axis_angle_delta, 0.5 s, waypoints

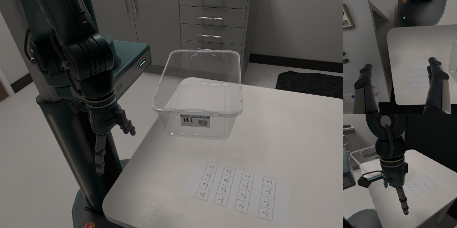R 266 -251 949, 0 0 -100, 0 100 0, 106, tips 0 -63 122, 10 62 123, -10 62 123. Camera 556 -565 1366, -33 71 -63, 93 37 -7

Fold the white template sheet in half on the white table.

position: 3.2 1.6 -1.1; rotation: 0.01 -0.01 -1.00 6.4; gripper: 9.3; thumb: 0.0 0.5 0.0; index: 0.0 -0.5 0.0; middle: 0.0 -0.5 0.0
